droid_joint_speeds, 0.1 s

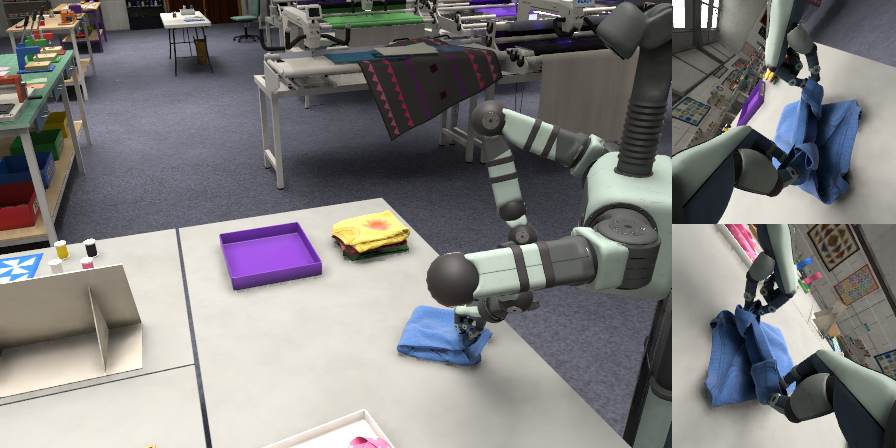R joints 115 -1 14 141 -15 64 -46, 338 -66 80, 13 0 -99, 80 59 11, 0, tips 13 31 104, 14 44 104, 6 38 53, -8 36 47. L joints 91 34 52 142 31 66 -51, 333 72 77, 12 0 -99, -83 56 -10, 0, tips 14 -34 103, 14 -47 104, 6 -38 53, -8 -36 47. Torso joints 779. Base. Camera 214 1183 893, 33 -84 -44, -94 -35 -3

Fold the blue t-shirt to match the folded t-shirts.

[-0.34, 0.08, -0.14, -0.14, -0.53, 0.09, -0.62, 1.00, 0.000, 0.000, 0.000, 0.000, 0.000, 0.000, 0.000, 0.000, 0.000, 0.000, 0.000, 0.000, -0.59, 0.34, -0.03, -0.13, -1.47, 0.05, -1.79, 1.00, 0.000, 0.000, 0.000, 0.000, 0.000, 0.000, 0.000, 0.000, 0.000, 0.000, 0.000, 0.000, -0.023, 0.000, 0.000, 0.00]
